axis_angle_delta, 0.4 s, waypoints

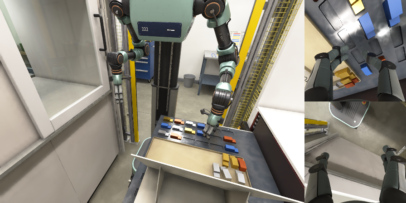R 206 -222 193, 1 0 -100, 85 52 0, 126, tips 0 -75 146, 12 74 147, -12 74 147. L 237 353 75, 0 0 -100, -85 53 0, 32, tips 0 25 145, 12 -24 146, -12 -24 147. Base. Camera 888 231 620, -82 -27 -51, -33 94 2

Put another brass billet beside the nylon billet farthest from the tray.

right position: 0.1 0.0 0.0; thumb: 0.0 0.0 0.0; index: 0.0 0.0 0.0; middle: 0.0 0.0 0.0
left position: 7.6 5.6 0.0; rotation: 0.01 0.00 -1.00 45.0; thumb: 0.0 0.0 0.0; index: 0.0 0.0 0.0; middle: 0.0 0.1 0.0
